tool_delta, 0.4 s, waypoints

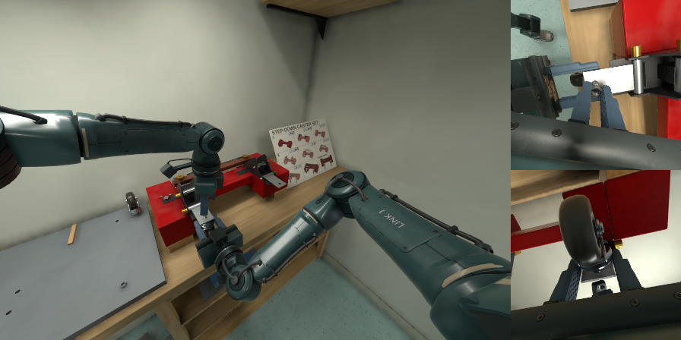R -147 394 355, -59 0 81, -81 0 -59, 43. L -145 342 357, -17 98 -5, -25 0 97, 14. Base. Head -15 31. Camera 521, 0 52 86, 100 0 0

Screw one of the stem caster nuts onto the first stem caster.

R499500500500500500491 L497499515500499500486
